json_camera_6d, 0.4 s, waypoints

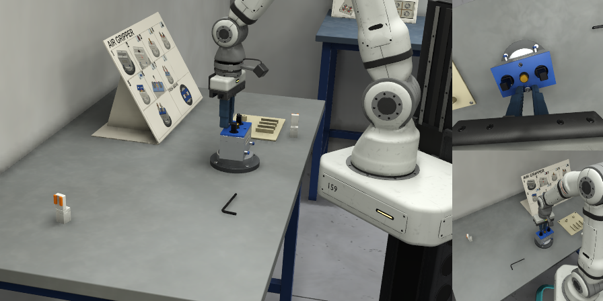R 1 -71 1705, -4 93 37, -41 33 -85, 15. Base. Camera 681, 4 -93 -37
{"arm": {"position": [0.001, -0.071, 1.705], "rotation": [0.913, 0.185, -0.363, -0.406, 0.328, -0.853], "gripper": 0.015}, "base": [0.000, 0.000, 0.000]}

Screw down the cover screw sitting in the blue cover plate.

{"arm": {"position": [0.000, -0.069, 1.701], "rotation": [0.853, -0.164, 0.496, 0.521, 0.338, -0.784], "gripper": 0.015}, "base": [0.000, 0.000, 0.000]}
